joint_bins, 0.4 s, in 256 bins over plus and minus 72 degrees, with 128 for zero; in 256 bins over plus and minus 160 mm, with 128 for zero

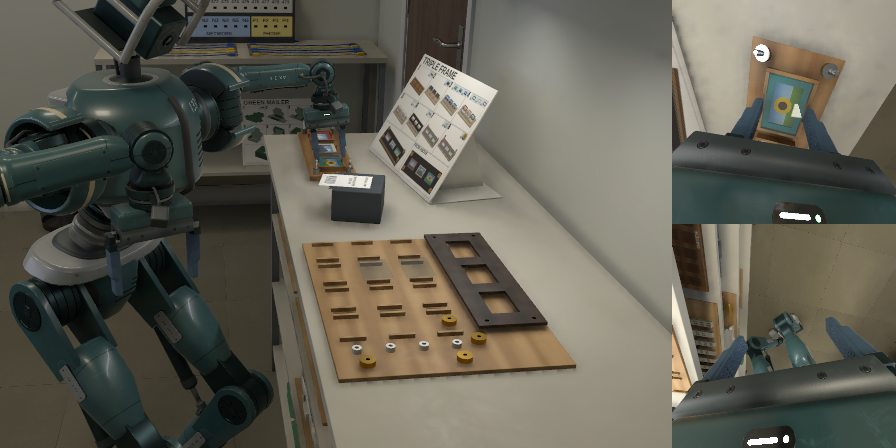R joints 118 72 -100 131 -73 97 -95, 320 -273 940, 0 0 -100, -44 -90 0, 110. L joints 97 141 -90 106 -91 89 -87, 82 632 849, 12 1 -99, -78 -62 -11, 56. Torso joints 280. Base. Camera 1120 -1107 1513, -46 80 -39, 86 51 3

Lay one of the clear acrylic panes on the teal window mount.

128 128 128 128 128 128 128 255 128 128 126 128 127 127 128 109 128 128 128 128
